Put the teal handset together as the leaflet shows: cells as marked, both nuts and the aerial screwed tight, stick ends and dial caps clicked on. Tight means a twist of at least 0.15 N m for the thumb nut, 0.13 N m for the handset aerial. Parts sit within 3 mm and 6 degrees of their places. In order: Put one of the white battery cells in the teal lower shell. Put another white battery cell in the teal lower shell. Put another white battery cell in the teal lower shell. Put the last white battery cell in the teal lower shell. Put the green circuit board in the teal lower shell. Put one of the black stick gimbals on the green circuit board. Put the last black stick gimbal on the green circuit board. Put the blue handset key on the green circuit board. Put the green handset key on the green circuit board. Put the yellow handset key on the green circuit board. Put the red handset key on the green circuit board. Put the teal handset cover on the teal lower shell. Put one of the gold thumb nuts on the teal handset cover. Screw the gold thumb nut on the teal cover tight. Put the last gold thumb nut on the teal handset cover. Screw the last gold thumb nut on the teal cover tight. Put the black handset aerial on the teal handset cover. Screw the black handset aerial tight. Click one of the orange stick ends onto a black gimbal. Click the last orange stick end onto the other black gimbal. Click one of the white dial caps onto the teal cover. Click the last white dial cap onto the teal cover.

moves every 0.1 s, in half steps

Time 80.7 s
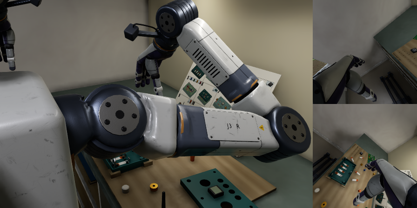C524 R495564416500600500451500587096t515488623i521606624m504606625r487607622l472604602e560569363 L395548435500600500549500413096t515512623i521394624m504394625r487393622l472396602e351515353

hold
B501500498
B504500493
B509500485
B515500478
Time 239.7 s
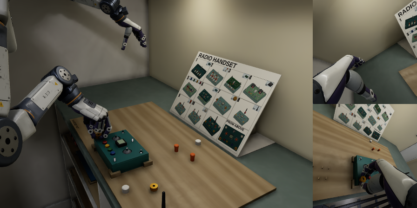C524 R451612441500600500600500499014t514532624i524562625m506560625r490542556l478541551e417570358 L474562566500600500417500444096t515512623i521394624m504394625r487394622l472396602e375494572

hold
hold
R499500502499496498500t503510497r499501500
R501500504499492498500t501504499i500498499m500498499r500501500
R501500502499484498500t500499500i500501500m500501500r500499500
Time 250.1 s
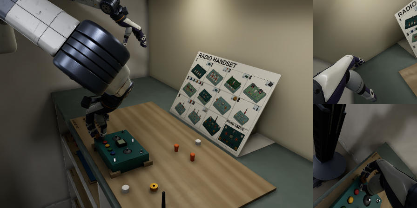C524 R451613441500600500426500567023t515528624i524566626m507566625r490540566l478540559e474528357 L474562566500600500417500444096t515512623i521394624m504394625r487394622l472396602e375494572

R501500502500400500500
R501500502498420501500
R500500500498456501500
hold
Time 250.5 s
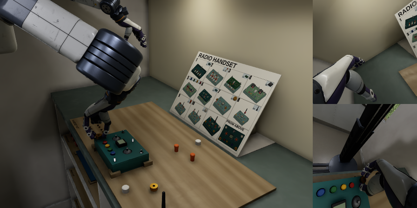C524 R451613441500600500401500511023t515528624i524566626m507566625r490540566l478540559e478533368 L475562566500600500417500444096t515512623i521394624m504394625r487394622l472396602e375494572

R500500500500496500500
hold
hold
hold
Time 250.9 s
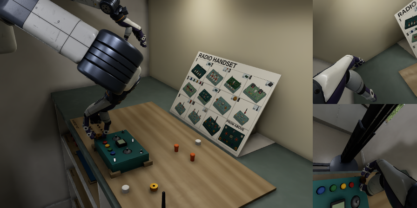C524 R451613441500600500400500509023t515528624i524566626m507566625r490540566l478540559e478533369 L474562565500600500417500444096t515512623i521394624m504394625r487394622l472396602e375494572

R500500500498502501500t500505500i500495500m500495500
R499500498498504501500
R499500498500506500500i500494500m500495500
R499500498500508500500t500499500i500494500m500495500
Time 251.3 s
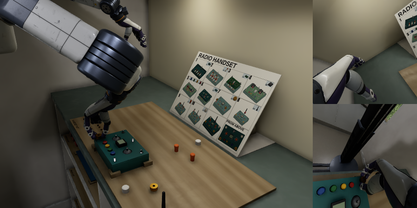C524 R451613441500600500401500511016t515530625i524561626m507561625r490540566l478540559e478533369 L474562566500600500417500444096t515512623i521394624m504394625r487394622l472396602e375494572

R500500500500512500500t500502500i500498500m500499500
R500502500500520500500t502512497i499496498m499496498r500500499l501500499e499490488
R502502499500544500500t503522492i498492496m499492495r500500497l501500497
R502502499500580500500t504527489i497488495m499489494
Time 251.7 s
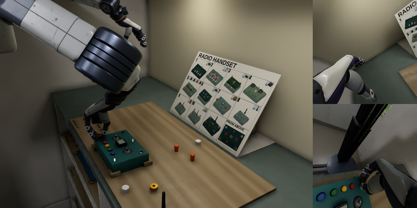C524 R451613441500600499402500520014t514531624i524560626m506560625r490540565l479540559e478531366 L474562566500600500417500444096t515512623i521394624m504394625r487394622l472396602e375494572

R499500498500606500500t504525490r500500497
R499498498501610498500t503524491i497487495m500489495r500500497l500500498
R499500498501602498500l500500498
R500500500502580499500r500500497l501501498e468490453
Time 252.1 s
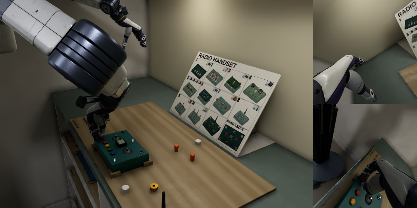C524 R451613441500600499440501580012t513533624i524560625m506560625r490540561l479540555e471527352 L474562566500600500417500444096t515512623i521394624m504394625r487394622l472396602e375494572

R500498500500558500500t506524491r500500497l501501498
R501498502500544500500
R500500500500540500500t509524491m499487494r500501498l500500498
R500500500502540499500
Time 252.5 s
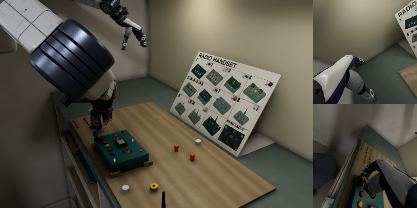C524 R451613441499600499470501595012t511533624i523559625m506561625r491540558l479541553e467527347 L475562566500600500417500444096t515512623i521394624m504394625r487394622l472396602e375494572

R500500500500538500500
R500500500499530498500t510524491r499501499l500501499
R500500500500522500500
R500498500500516500500
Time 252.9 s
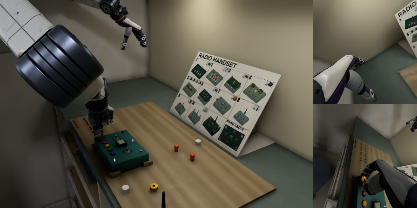C524 R451613441500600499488501599012t510533624i523559625m506561625r490541557l479541552e464528344 L474562566500600500417500444096t515512623i521394624m504394625r487394622l472396602e375494572

R500500500500516500500t511524491r500501499
R500500500500514500500
R499500498500514500500
R499500498500514500500t512525490r500501499
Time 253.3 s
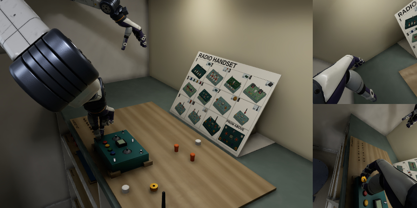C524 R451613441500600500498500600012t510533624i523559625m506561625r490542556l479542551e462530343 L474562566500600500417500444096t515512623i521394624m504394625r487394622l472396602e375494572

R498500499500514500500
R500498500500514500500t513525490
R498500501500514500500
R498500501499514498500
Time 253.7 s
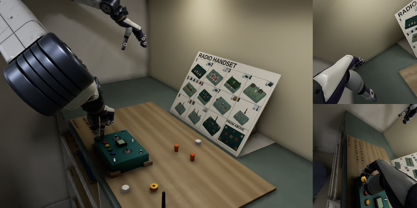C524 R451613441500600500507500600012t511533624i523559625m506561625r490543556l479542551e460531342 L475562566500600500417500444096t515512623i521394624m504394625r487394622l472396602e375494572

R498500499499514498500
R498500499498516501500t514525490
R498500501498516501500
R500500500500500500500
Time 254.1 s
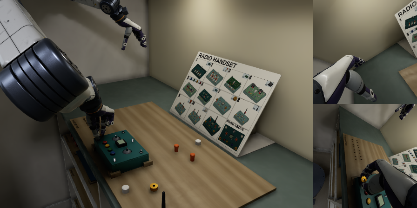C524 R451613441500600499516501599012t510533624i523559625m506561625r490543556l479542551e458533342 L475562566500600500417500444096t515512623i521394624m504394625r487394622l472396602e375494572

Rt515525490i498487495
hold
hold
hold
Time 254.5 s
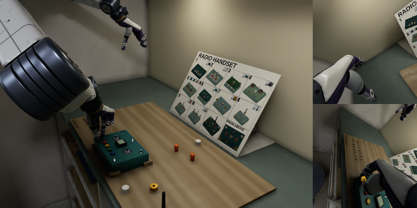C524 R451613441500600500513500599012t512533624i524559625m506560625r490543556l479542551e458532342 L475562566500600500417500444096t515512623i521394624m504394625r487394622l472396602e375494572

R498500499500486500500t513523492i497488496m499488495
R498500499500470500500t506511497i498495498m500495498
R498500499500458500500t500499500i500501500m500501500
R498500501501460502500t499497500i500502500m501503500
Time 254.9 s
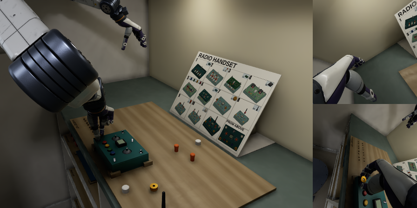C524 R451613441500600500497500600014t513532624i524561625m506560625r490543556l479542551e462530343 L475562566500600500417500444096t515512623i521394624m504394625r487394622l472396602e375494572

R500498500501474502500t499496500i500503500m500505500
Rt501494500i500506500m500507500r500499502l500499502
R499498498t502495500m500505500r500498506l500498505
Rt503497500i500504500r500499504l500499504
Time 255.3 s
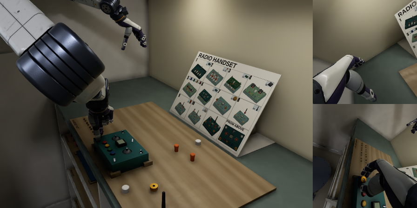C524 R451613441500600500486500599027t513525624i524567625m506568625r490541560l478540554e464528345 L474562566500600500417500444096t515512623i521394624m504394625r487394622l472396602e375494572

Rt502500500r500497504
Rr500499505l500500502
Ri499500500
R500498500t501495500i499505500m500505500r500501503
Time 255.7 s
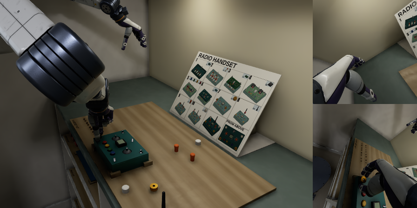C524 R451613441500600500486500599028t515526624i524568625m506568625r490540565l478540557e464528345 L475562566500600500417500444096t515512623i521394624m504394625r487394622l472396602e375494572

R500496500l500500502
R502486499i500504500r500500501
R504474499500498500500
R511466488499486498500l501500501
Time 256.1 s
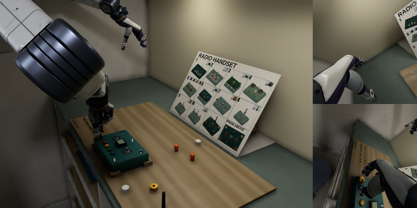C524 R451609441500600500485500599037t515521624i524573625m506573625r490540566l478540559e465526344 L474562566500600500417500444096t515512623i521394624m504394625r487394622l472396602e375494572

R525466470499470498500l501499501
R541470455500458500500
R549480447500450500500
R551492446500448500500
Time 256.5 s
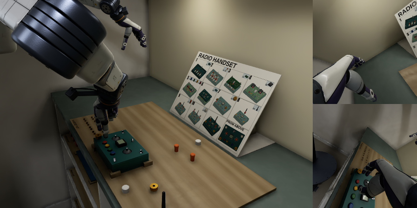C524 R458604432501600500458501591037t515521624i524573625m506573625r490540566l479539559e466516342 L474562566500600500417500444096t515512623i521394624m504394625r487394622l472396602e375494572

R549500447500446500500
R559500438501436502500
R568498425501424502500
R577498414500414500500e518502520
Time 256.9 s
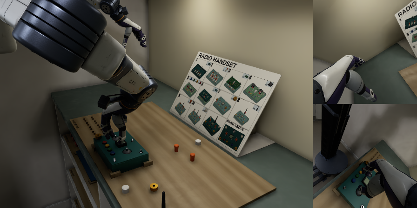C524 R468604422500600500429500570037t515521624i524573625m506573625r490540566l479539559e467514342 L474562566500600500417500444096t515512623i521394624m504394625r487394622l472396602e375494572

R579500411500410500500
R583502410498408501500
R583506410498410501500
R581518411498412499500
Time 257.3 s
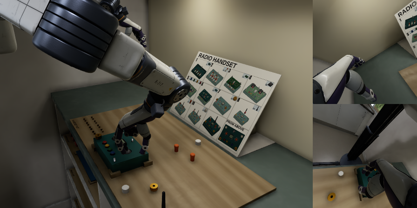C524 R483604405500600501402499520037t515521624i524573625m506573625r490540566l479539559e471515346 L475562566500600500417500444096t515512623i521394624m504394625r487394622l472396602e375494572

R577534414498414499500
R565552428498428499500
R549564445498446499500
R528558467497468497500
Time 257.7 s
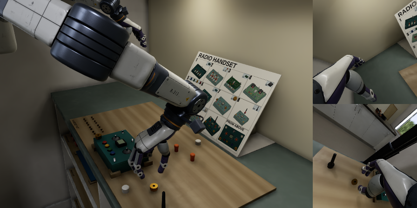C524 R497614390499600502404500471037t515521624i524573625m506573625r490540566l479539559e474521352 L475562566500600500417500444096t515512623i521394624m504394625r487394622l472396602e375494572

R514544484497482497500
R505524495
R499514498498498499500
hold
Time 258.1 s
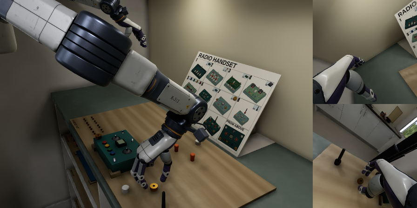C524 R497619389500600500406500466037t515521624i524573625m506573625r490540566l479539559e475524355 L474562566500600500417500444096t515512623i521394624m504394625r487394622l472396602e375494572

hold
hold
R502512501t500504500i500495500m500495500
R502520501
R501524502i500495500
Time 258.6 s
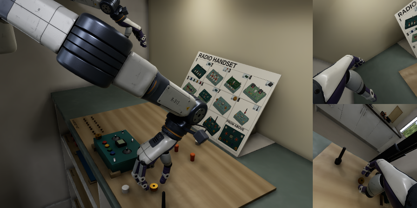C524 R498620389500600500406500466033t515522624i524570625m506570625r490540566l479539559e475525356 L474562566500600500417500444096t515512623i521394624m504394625r487394622l472396602e375494572

R500518500t500503500i500495500m500495500
R500512500t500503500i500495500
Ri500495500m500495500
Rt499503500i500495500m500495500
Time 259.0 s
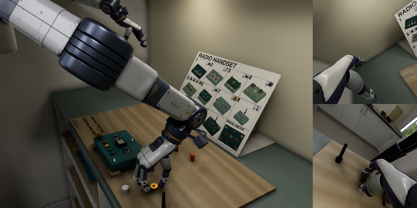C524 R498623389500600500406500466022t516527624i524563626m506564625r490540566l479539559e475527357 L475562566500600500417500444096t515512623i521394624m504394625r487394622l472396602e375494572

Rt499503500i500495500m500495500
Rt500503500i500494500m500495500
Rt500499500i500496500m500495500
Rt500502499i500498499m500499499
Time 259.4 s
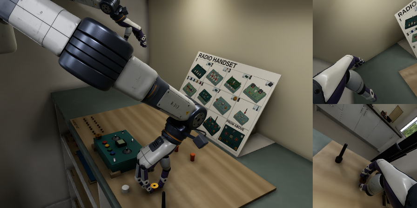C524 R498623389500600500406500466017t515527624i524559626m506559626r490540566l479539559e475527357 L474562566500600500417500444096t515512623i521394624m504394625r487394622l472396602e375494572

Rt501508498i499497498m500499498r500500499l500500499
Rt501513497i499496498m500498498r500500497l500500497
R500490500m500496498l501500497e504488499
R498472501i499494498r500500497
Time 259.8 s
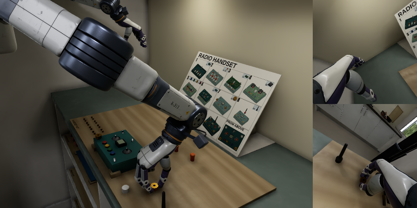C524 R498623389500600500406500466015t515529624i524559625m506559625r490540564l479539557e475526357 L475562566500600500417500444096t515512623i521394624m504394625r487394622l472396602e375494572

R486448510500486500500r500500497l501501497
R463428525501462502500
R441422542501438502500r500500497l500500498
R425436550500422500500r500500497l500500498
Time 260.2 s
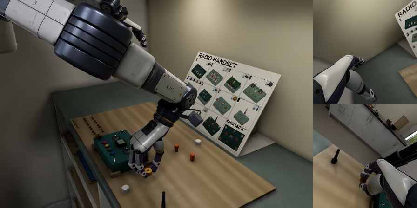C524 R494613392500600500412500452015t515529624i524559625m506559625r491540561l479540554e475520353 L475562566500600500417500444096t515512623i521394624m504394625r487394622l472396602e375494572

R418458554500414500500
R415474559500410500500
R422490555498416501500r499501498l500501499
R430504547498428501500
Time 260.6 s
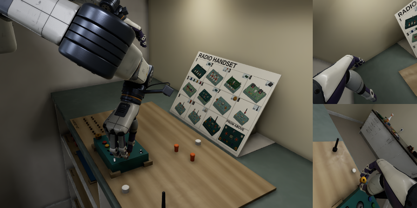C524 R477604404501600501457501410015t515529624i524559625m506559625r490540558l479540552e476522357 L474562566500600500417500444096t515512623i521394624m504394625r487394622l472396602e375494572

R449514533499446502500
R470518519501470502500r500502499l500501499
R488516508500486500500
R496514501500496500500
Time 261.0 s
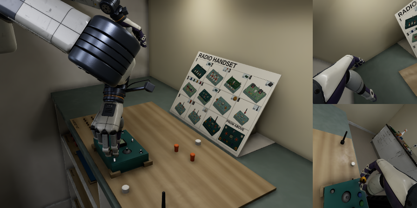C524 R469607408500600500481500402015t515529624i524559625m506559625r490542556l478541551e477527362 L474562566500600500417500444096t515512623i521394624m504394625r487394622l472396602e375494572

R500508500
R500506500
hold
hold
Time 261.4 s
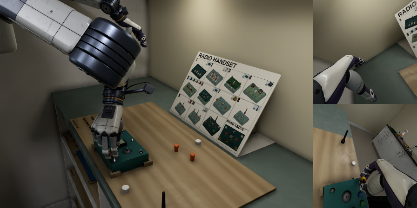C524 R469609408500600500482500402015t515529624i524559625m506559625r490542556l478542551e477527362 L474562566500600500417500444096t515512623i521394624m504394625r487394622l472396602e375494572

hold
hold
Rt502511497r500501499
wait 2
R500502500
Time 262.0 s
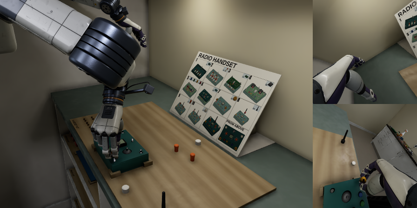C524 R469609408500600500482500402015t515530624i524559625m506559625r490543556l478542551e477527362 L474562566500600500417500444096t515512623i521394624m504394625r487394622l472396602e375494572

R501506502
R499508502500498500500e504500507
R499508502
R500508500
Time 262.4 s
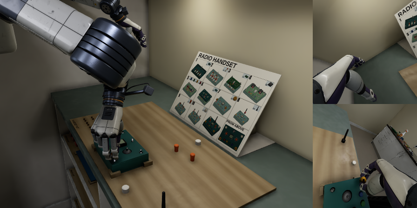C524 R469610409500600500482500402015t515530624i524559625m506559625r490543556l478542551e478527363 L474562566500600500417500444096t515512623i521394624m504394625r487394622l472396602e375494572

R500510500
R500510500
R500512500
hold
